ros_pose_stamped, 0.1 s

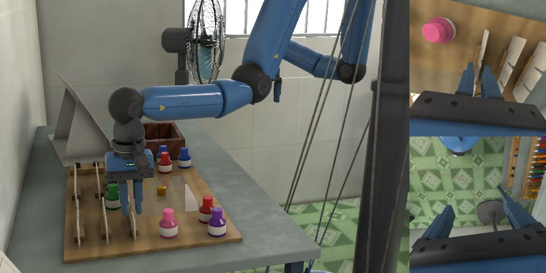R 390 -216 120, 0 0 -100, 54 84 0, 94. L 251 651 57, 0 0 -100, 65 76 0, 18. Base. Camera -396 1317 496, 54 -79 -29, -82 -57 1
right_pose: {position: {x: 0.3904, y: -0.2160, z: 0.1203}, orientation: {x: 0.282, y: 0.959, z: 0.001, w: 0.001}}
right_gripper: {position: 0.0940}
left_pose: {position: {x: 0.2508, y: 0.6508, z: 0.0571}, orientation: {x: 0.344, y: 0.939, z: -0.002, w: 0.000}}
left_gripper: {position: 0.0184}
base: {forward: 0.0000, left: 0.0000, turn_left: 0.000}

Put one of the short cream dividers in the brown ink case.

right_pose: {position: {x: 0.3904, y: -0.2160, z: 0.1201}, orientation: {x: 0.282, y: 0.959, z: 0.001, w: 0.001}}
left_pose: {position: {x: 0.2508, y: 0.6509, z: 0.0566}, orientation: {x: 0.344, y: 0.939, z: -0.001, w: 0.000}}
left_gripper: {position: 0.0003}
base: {forward: 0.0000, left: 0.0001, turn_left: 0.000}
